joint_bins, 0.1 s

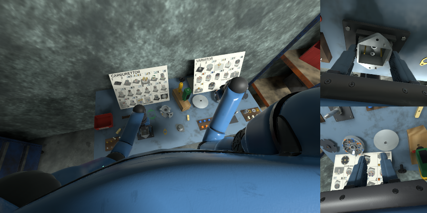R joints 35 3 126 0 -109 -36, 406 -448 287, 27 -20 -94, 2 98 -20, 30. L joints -25 8 74 8 -98 -154, 366 47 39, -31 0 -95, 0 -100 0, 69. Torso joints 844. Base. Camera 93 -13 930, 45 -9 -89, -20 -98 0

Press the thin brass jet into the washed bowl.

128 128 128 128 128 128 81 128 128 128 128 128 128 188 128 128 128 128
